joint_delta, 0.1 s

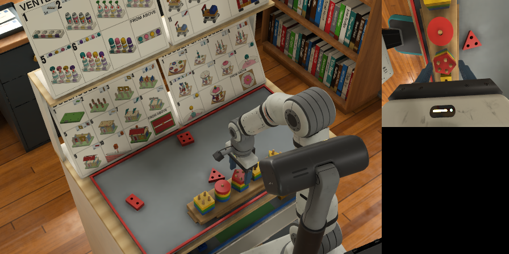R joints -8 10 134 0 35 -93, 410 52 933, 0 0 -100, 98 21 0, 66. Torso joints 480. Base. Camera -503 559 2299, 63 -24 -74, -38 -92 -3

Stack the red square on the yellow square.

R499483486500530501500 B500500500
